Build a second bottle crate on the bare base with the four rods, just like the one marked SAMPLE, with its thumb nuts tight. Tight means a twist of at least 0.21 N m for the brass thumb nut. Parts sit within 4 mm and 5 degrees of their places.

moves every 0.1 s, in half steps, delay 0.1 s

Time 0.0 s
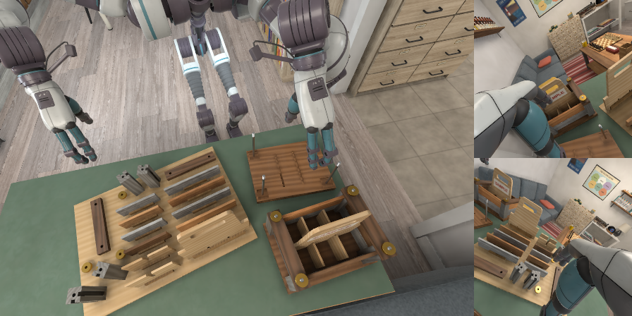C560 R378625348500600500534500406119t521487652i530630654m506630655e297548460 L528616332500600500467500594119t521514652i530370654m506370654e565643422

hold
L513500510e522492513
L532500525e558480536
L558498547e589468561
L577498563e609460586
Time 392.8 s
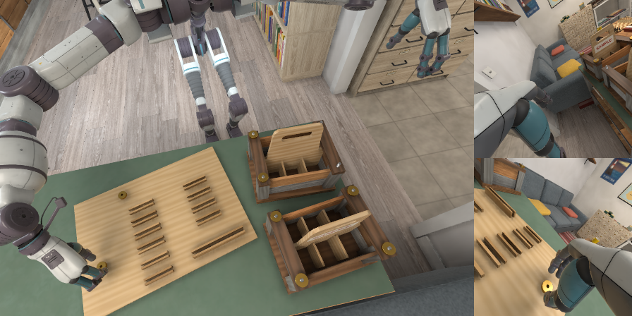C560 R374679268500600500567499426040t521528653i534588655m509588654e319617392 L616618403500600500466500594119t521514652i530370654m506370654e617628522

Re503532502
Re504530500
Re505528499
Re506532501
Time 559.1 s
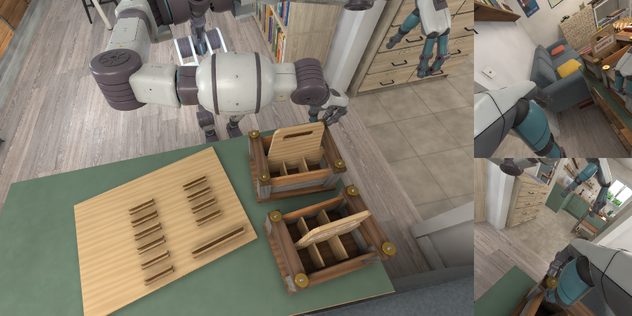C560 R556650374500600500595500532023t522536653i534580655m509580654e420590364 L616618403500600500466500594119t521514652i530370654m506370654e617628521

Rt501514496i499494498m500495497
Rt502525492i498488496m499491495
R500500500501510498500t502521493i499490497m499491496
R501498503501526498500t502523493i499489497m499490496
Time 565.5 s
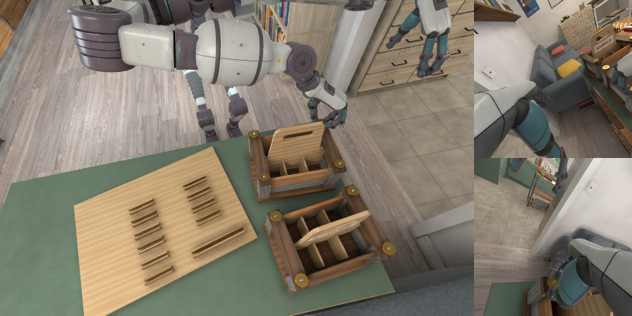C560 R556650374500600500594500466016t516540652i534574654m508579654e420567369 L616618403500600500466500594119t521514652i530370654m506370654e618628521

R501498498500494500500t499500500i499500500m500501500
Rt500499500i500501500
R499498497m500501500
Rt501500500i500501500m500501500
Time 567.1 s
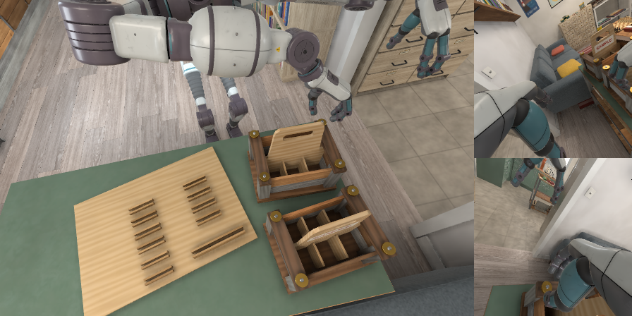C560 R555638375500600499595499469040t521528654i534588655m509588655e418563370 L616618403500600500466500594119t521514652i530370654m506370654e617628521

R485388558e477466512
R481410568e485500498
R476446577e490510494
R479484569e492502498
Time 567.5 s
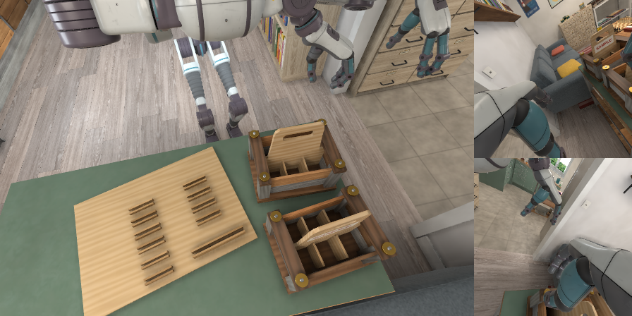C560 R551617389501600499595499469040t521528654i534588655m509588655e414556373 L616618403500600500466500594119t521514652i530370654m506370654e617628521

R486518548
R492530526
R497520510
hold
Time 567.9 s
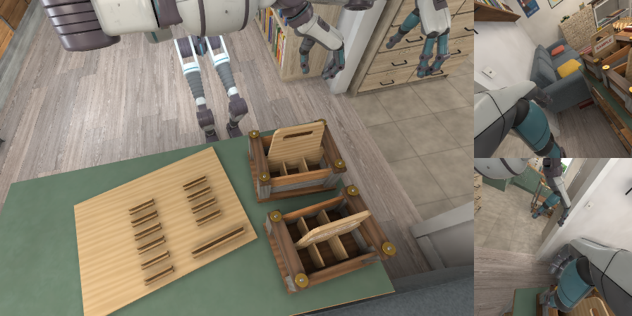C560 R548620398500600499595499469040t521528654i534588655m509588655e413557372 L616618403500600500466500594119t521514652i530370654m506370654e617628521

hold
hold
hold
hold
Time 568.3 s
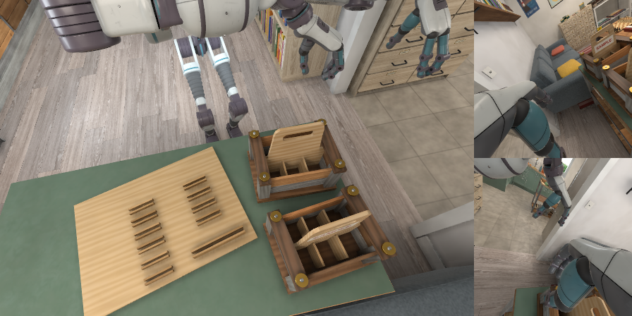C560 R548620398500600499595500469040t521528654i534588655m509588655e413557372 L616618403500600500466500594119t521514652i530370654m506370654e618628521

hold
hold
hold
hold
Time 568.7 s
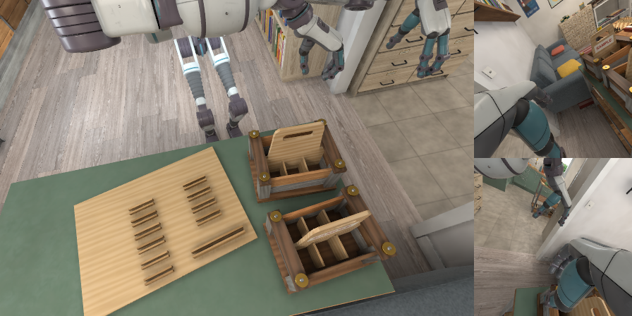C560 R548620398500600499595500469040t521528654i534588655m509588655e413557372 L616618403500600500466500594119t521514652i530370654m506370654e617628521

hold
hold
hold
hold
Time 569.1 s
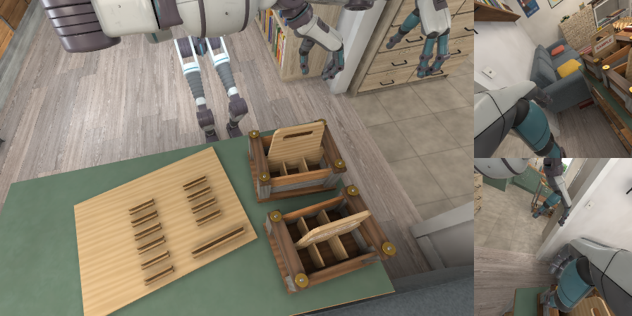C560 R548620398500600499595500469040t521528654i534588655m509588655e413557372 L616618403500600500466500594119t521514652i530370654m506370654e617628521

done
